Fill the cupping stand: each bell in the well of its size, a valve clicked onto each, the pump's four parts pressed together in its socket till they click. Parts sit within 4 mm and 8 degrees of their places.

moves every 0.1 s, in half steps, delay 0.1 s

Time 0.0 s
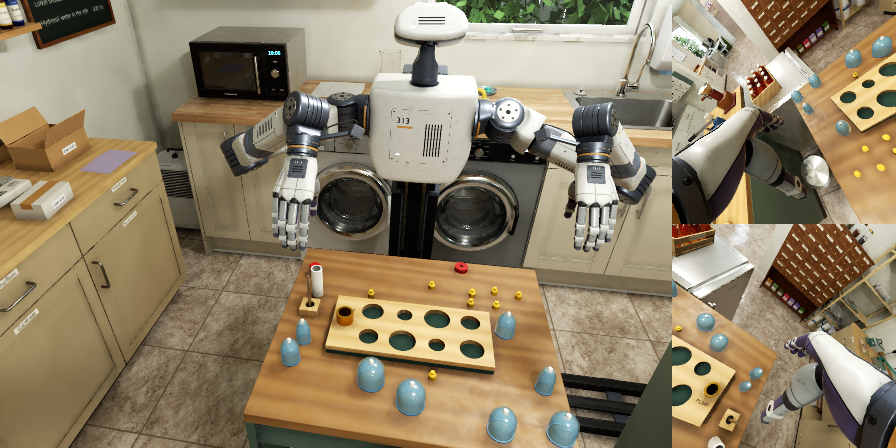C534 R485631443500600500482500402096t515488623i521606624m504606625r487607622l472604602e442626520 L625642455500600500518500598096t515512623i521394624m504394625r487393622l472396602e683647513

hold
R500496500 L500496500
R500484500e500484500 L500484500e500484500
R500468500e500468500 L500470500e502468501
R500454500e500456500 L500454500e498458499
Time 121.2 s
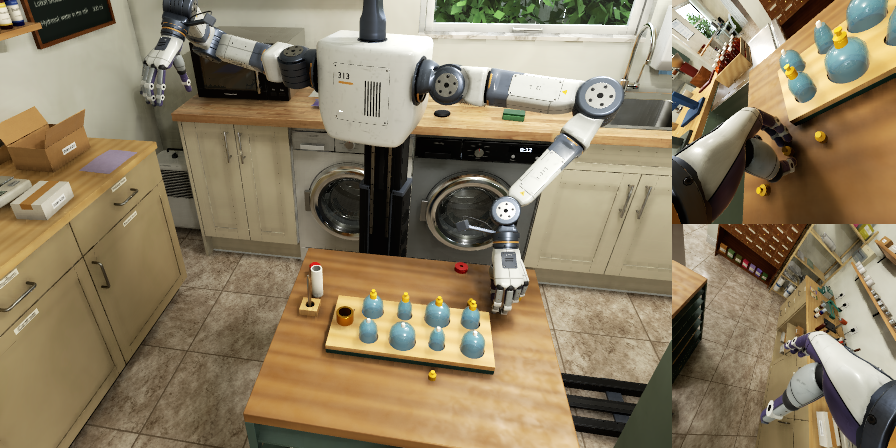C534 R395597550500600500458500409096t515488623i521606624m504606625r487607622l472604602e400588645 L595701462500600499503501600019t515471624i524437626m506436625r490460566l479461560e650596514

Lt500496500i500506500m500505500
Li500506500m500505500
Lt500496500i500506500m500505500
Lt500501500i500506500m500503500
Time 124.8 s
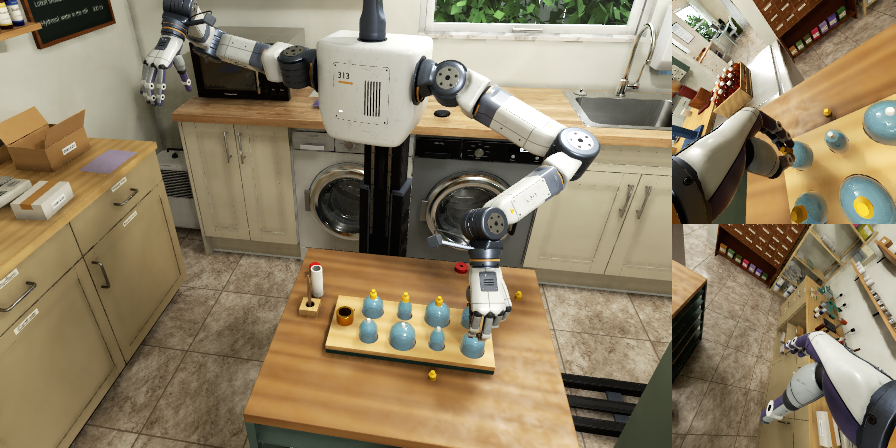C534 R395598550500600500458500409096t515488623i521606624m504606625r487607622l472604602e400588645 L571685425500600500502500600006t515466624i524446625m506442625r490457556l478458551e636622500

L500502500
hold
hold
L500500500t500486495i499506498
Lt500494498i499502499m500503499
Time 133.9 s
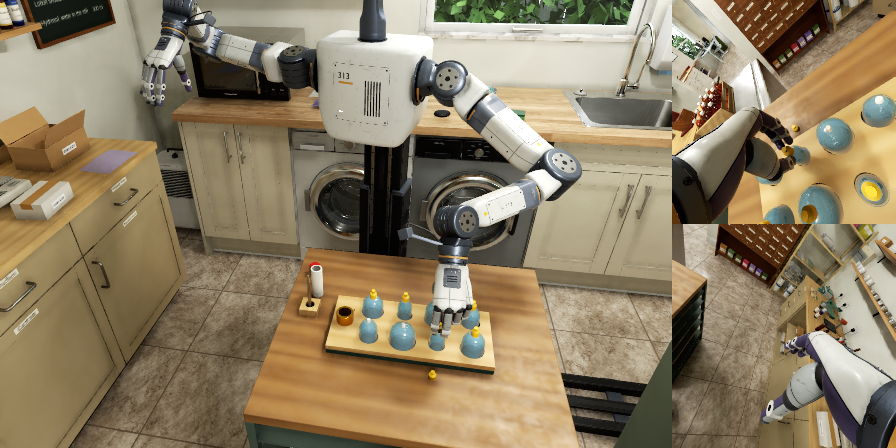C534 R395597550500600500458500409096t515488623i521606624m504606625r487607622l472604602e400588645 L553684428500600500516500599022t515473624i524436625m505435625r490458557l478459552e628633498

L496436492500502500500t500501500i500497500r500501506l500501504
L497440485498516499500l500500502
L495466481501530498500r500500504l500500502
L495490475500538500500
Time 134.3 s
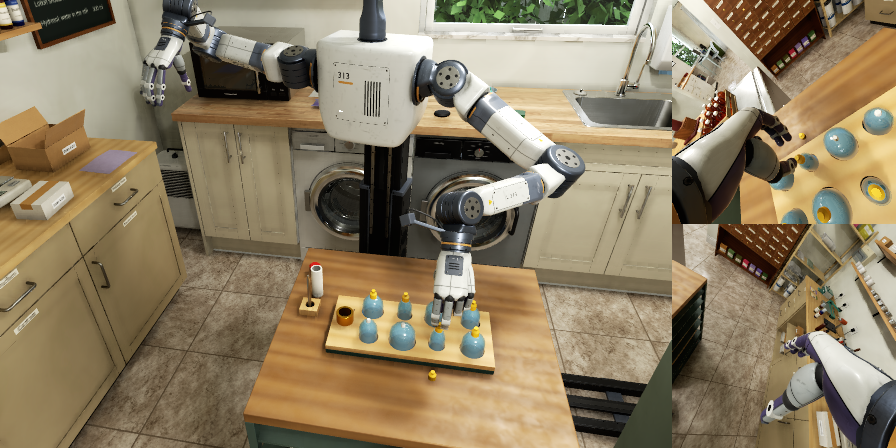C534 R395597550500600500458500409096t515488623i521606624m504606625r487607622l472604602e400588645 L552674425500600500527500596026t515474624i524433625m506432625r490459563l478460556e628629496

L493504471500540500500r500500502l500500502
L493512471500540500500l501500502
L492516472500538500500r500501501
L495518475499538502500r500501501
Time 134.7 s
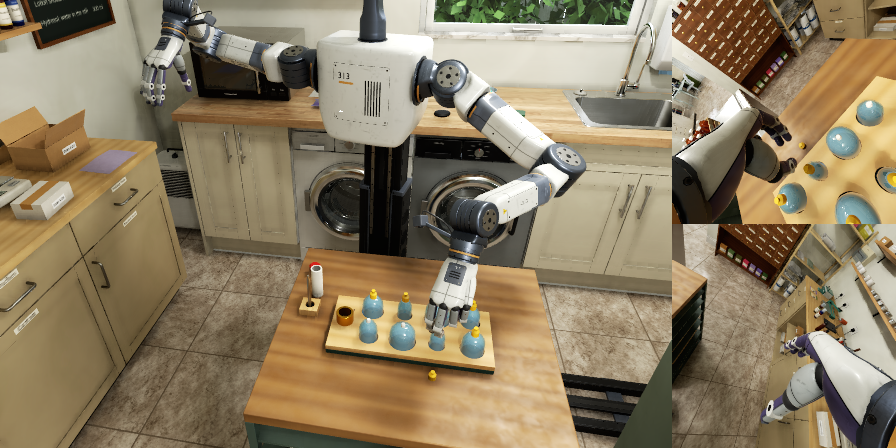C534 R395597550500600500458500409096t515488623i521606624m504606625r487607622l472604602e400588645 L551676419501600500553499585026t515474624i524433625m506432625r490459565l479460558e626629494

L495522478499540502500l500500501
L495522478500540500500
L495524478500540500500
L495526481500540500500
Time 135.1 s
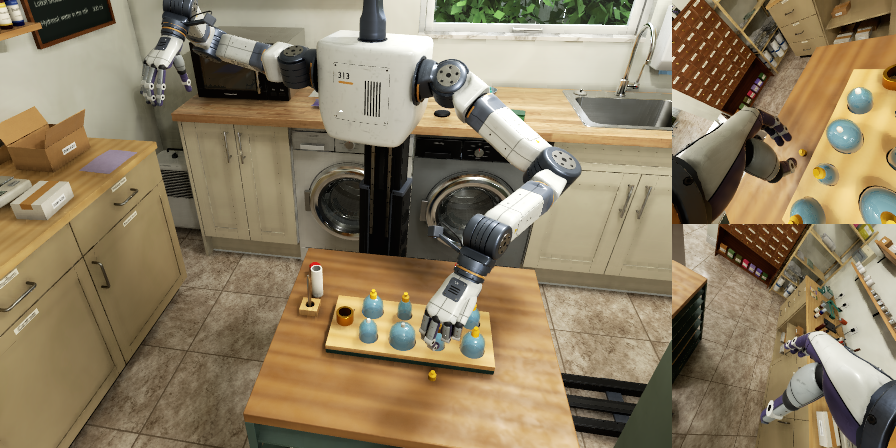C534 R395597550500600500458500409096t515488623i521606624m504606625r487607622l472604602e400588645 L550680415500600500575500566026t515474624i524433625m506432625r490460566l479461559e622630491

L496528483498538499500
L496528486498538499500
L499530489500540500500
L498530490500540500500
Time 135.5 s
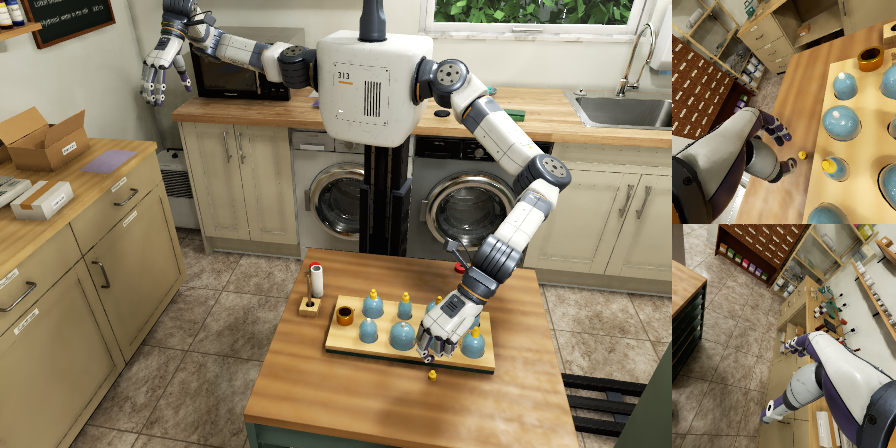C534 R395597550500600500458500409096t515488623i521606624m504606625r487607622l472604602e400588645 L549686411500600500590500543026t515474624i524433625m506432625r490460566l479460559e615633488

L498532493500538500500
L498534496500534500500
L500536497500528500500
L500524500
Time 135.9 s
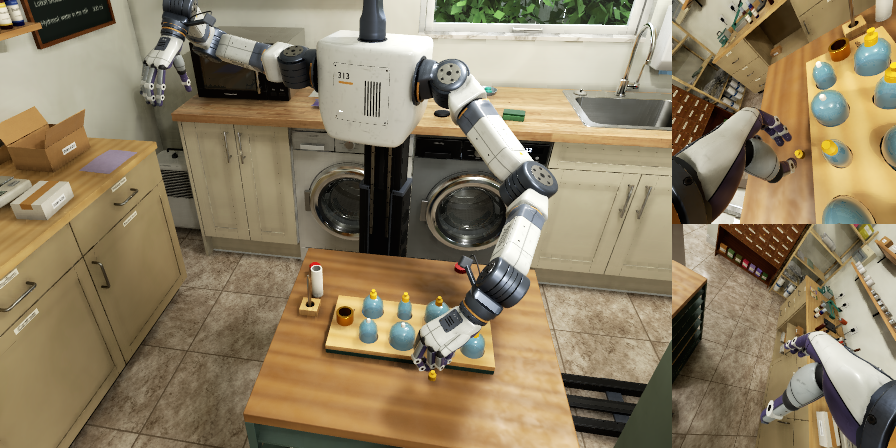C534 R395597550500600500458500409096t515488623i521606624m504606625r487607622l472604602e400588645 L548693410500600500598500519026t515474624i524433625m506432625r490460566l479460559e607635485

L500508500
L500500500498502499500
hold
L500500500500500500500
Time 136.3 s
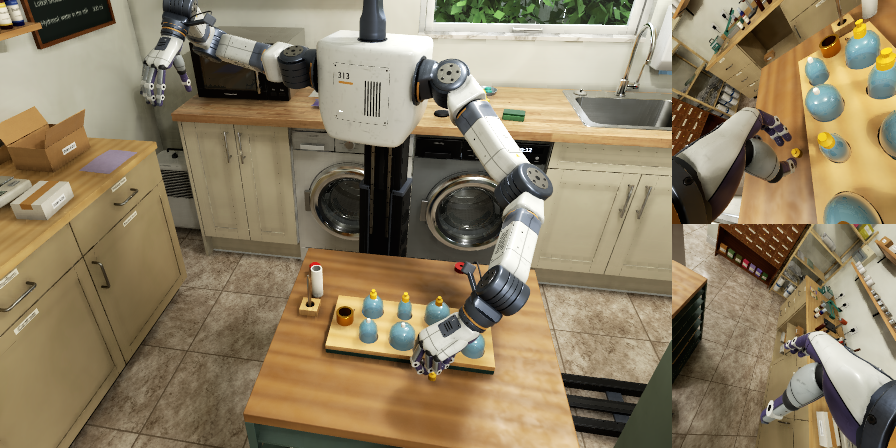C534 R395597550500600500458500409096t515488623i521606624m504606625r487607622l472604602e400588645 L548694410500600500599500517026t515474624i524433625m506432625r490460566l479460559e606636484

L501504498
L501516498
L501528498
L502534501
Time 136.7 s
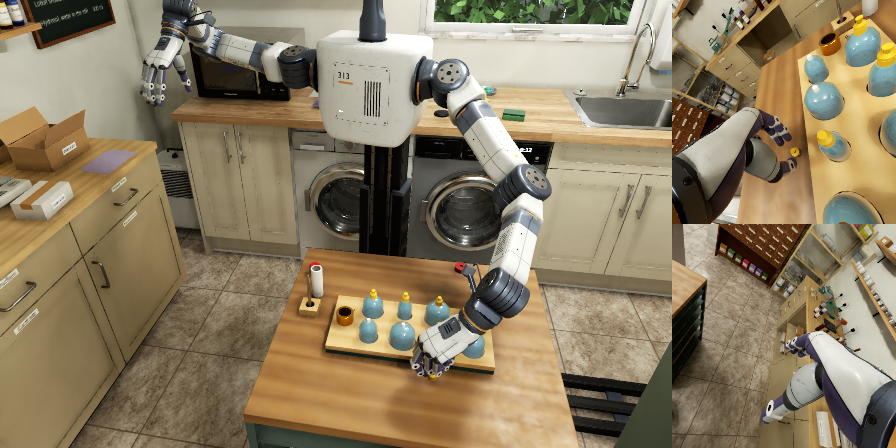C534 R395597550500600500458500409096t515488623i521606624m504606625r487607622l472604602e400588645 L549697410500600500599500517026t515474624i524433625m506432625r490460566l479460559e605637484

L502530501
L500518500
hold
hold
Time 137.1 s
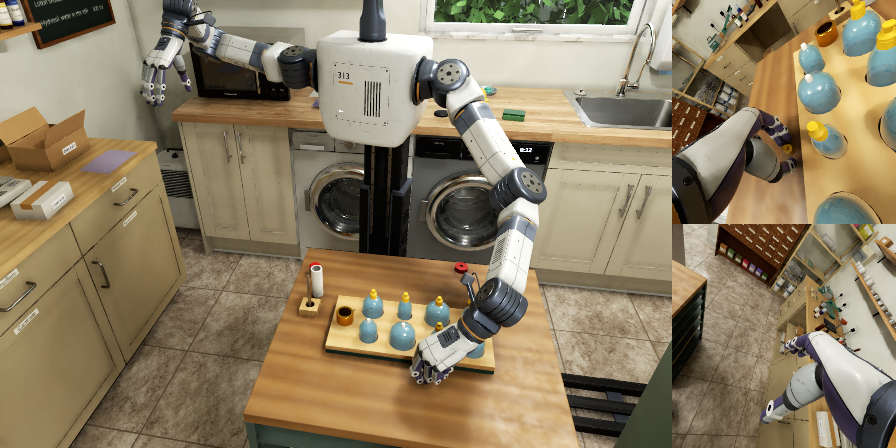C534 R395597550500600500458500409096t515488623i521606624m504606625r487607622l472604602e400588645 L549701410500600500599500517026t515474624i524433625m506432625r490460566l479460559e603638485

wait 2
L499500502t500495500i500504500m500505500
L497502503
Li500504500m500505500
Lt500496500i500504500m500505500
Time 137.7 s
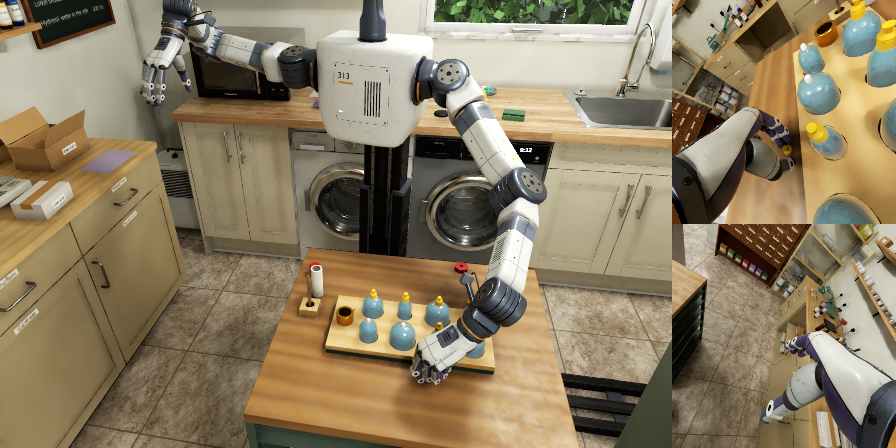C534 R395597550500600500458500409096t515488623i521606624m504606625r487607622l472604602e400588645 L548702411500600500599500517018t515469624i524437625m506437625r490460566l479460559e604638485

Li500504500m500505500
Lt500496500i500504500m500505500
Lt500496500i500505500m500505500
L502494501t500501500i500505500m500501500
